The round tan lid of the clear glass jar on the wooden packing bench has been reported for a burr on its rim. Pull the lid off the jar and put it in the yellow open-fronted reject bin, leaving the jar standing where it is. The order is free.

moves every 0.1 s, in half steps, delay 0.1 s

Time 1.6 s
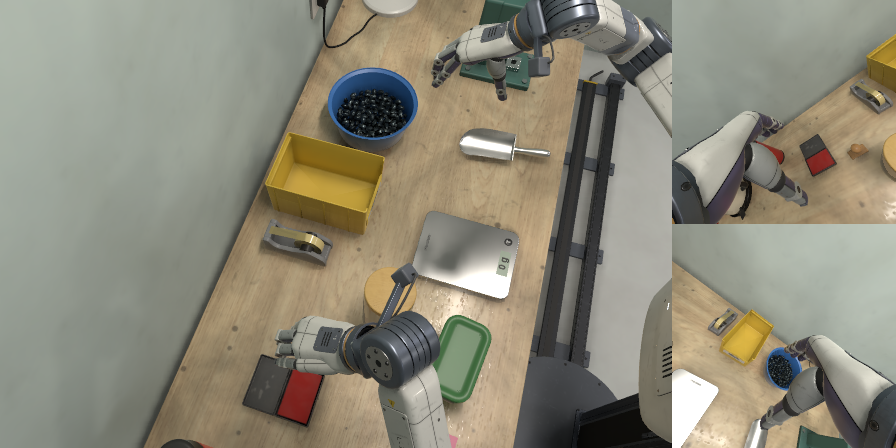C564 R554693412500600500405500532096t515488623i521606624m504606625r487607622l472604602e637695433 L491707299500600500595500469096t515512623i521394624m504394625r487393622l472396602e536709230

hold
Lt500501499i500498499
Lt500508497i500491496m500495498r500498499
Lt499515492i500484491m500490494r500492495l499495497
Lt501520487i500478485m500481487r500485490l499489492
Lt502517486m500481486r500483488l498482484
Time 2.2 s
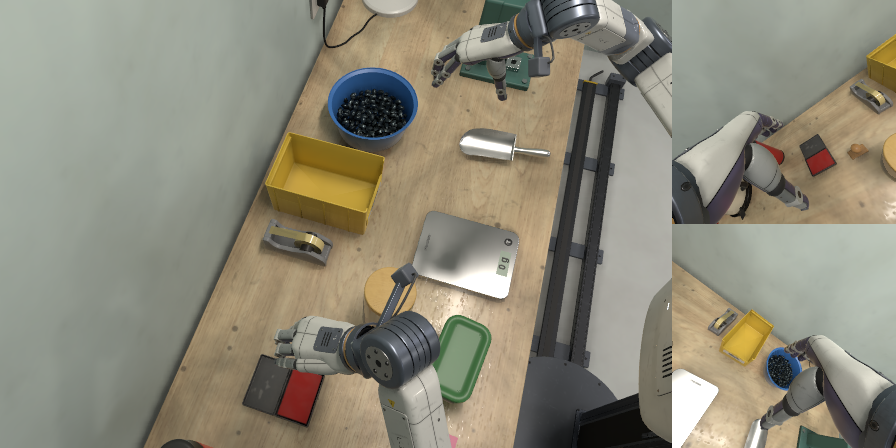C564 R554693412500600500405500532096t515488623i521606624m504606625r487607622l472604602e637695433 L491707299500600500595500469096t515522619i521385620m504387622r487388619l471393601e536709230

Lt500510491i500490490l499487487
Lt499506494i500495494m500493494r500492494
Lr500494495l499496495
Ll499497496
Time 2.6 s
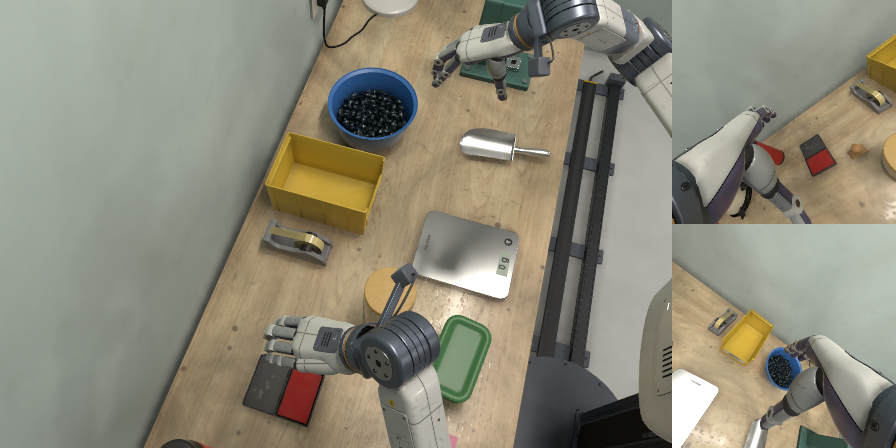C564 R554693412500600500405500532096t515488623i521606624m504606625r487607622l472604602e637695433 L491707299500600500595500469096t515536607i521371608m504370609r487373608l471380589e535709230

Rt500499499i500502499 Ll499495494
Rt500492497i500509496m500505498r500503499 Ll499497496
Rt498485492i500513493m500514492r500510495l499505497 Ll499497496
Rt499480487i500521486m500519487r500514491l499511492
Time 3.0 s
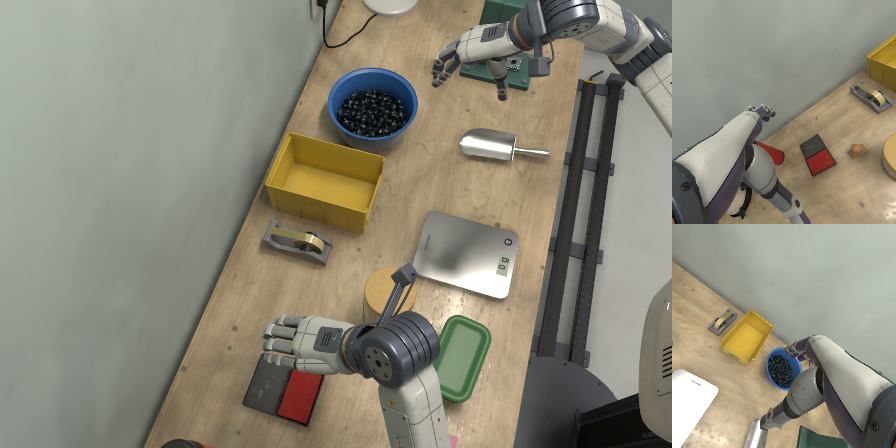C564 R554693412500600500405500532096t515486622i521606624m504607625r487607621l472604602e637695433 L491707299500600500595500469096t515536606i521370607m504369608r487369605l470376585e535709230

Rt499483487i500519485m500518486r500520485l498518484
Rt499490490r500514488l499513487
Rt501496495m500506495r500510492
Rl499504495
